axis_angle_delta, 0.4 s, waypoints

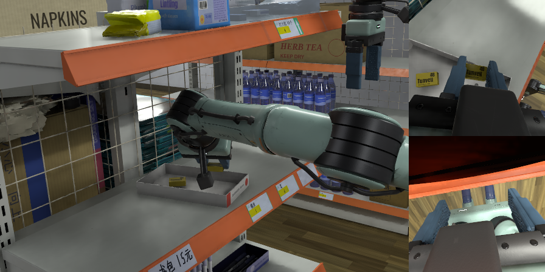R 294 -41 199, 0 0 -100, 0 -100 0, 94. L 506 204 54, 32 -70 -64, -91 -42 0, 34. Camera -71 955 395, 60 -75 -29, -79 -61 -5

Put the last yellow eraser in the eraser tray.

right position: 0.0 0.0 0.0
left position: -1.3 3.1 -3.2; rotation: -0.25 0.13 -0.96 1.4; gripper: 0.1
